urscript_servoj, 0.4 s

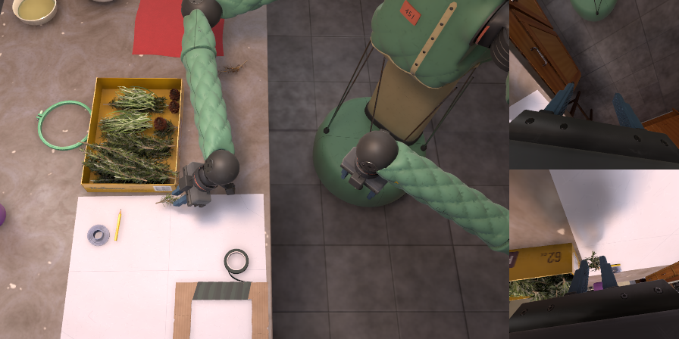R joints 79 30 -83 88 -138 92 -89, 967 -157 970, 51 -36 -78, 58 82 -1, 21. L joints 79 49 -67 122 93 -107 76, 638 183 1097, -4 0 -100, -6 100 0, 72. Torso joints 679. Camera 1171 303 2247, -30 -27 -92, -70 71 2
servoj([1.3833, 0.5280, -1.4572, 1.5350, -2.4117, 1.6052, -1.5478]) # right
rq_move(206) # right
servoj([1.3772, 0.8467, -1.1628, 2.1259, 1.6280, -1.8683, 1.3222]) # left
rq_move(88) # left
set_torso([0.679])

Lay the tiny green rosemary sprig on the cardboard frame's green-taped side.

servoj([1.4251, 0.5677, -1.4391, 1.6304, -2.3532, 1.5021, -1.7491]) # right
rq_move(255) # right
servoj([1.5152, 0.7591, -1.3383, 1.9157, 1.7213, -1.7894, 1.3994]) # left
rq_move(135) # left
set_torso([0.683])
